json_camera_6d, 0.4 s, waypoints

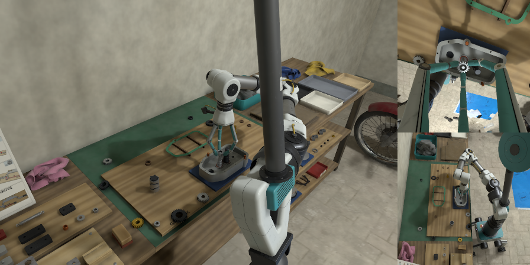R 88 78 1242, -3 83 55, 84 -28 47, 25, tips 0 -20 199, 17 7 198, -16 7 199. Base. Camera 872, 3 -83 -56
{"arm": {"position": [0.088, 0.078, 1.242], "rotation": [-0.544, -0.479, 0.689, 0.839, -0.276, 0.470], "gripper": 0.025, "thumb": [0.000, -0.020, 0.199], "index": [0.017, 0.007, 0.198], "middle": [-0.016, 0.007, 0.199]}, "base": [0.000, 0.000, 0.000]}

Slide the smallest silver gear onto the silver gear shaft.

{"arm": {"position": [0.089, 0.089, 1.251], "rotation": [-0.544, -0.479, 0.689, 0.839, -0.276, 0.470], "gripper": 0.010, "thumb": [-0.001, 0.001, 0.193], "index": [0.002, -0.006, 0.191], "middle": [0.002, -0.011, 0.190]}, "base": [0.000, 0.000, 0.000]}
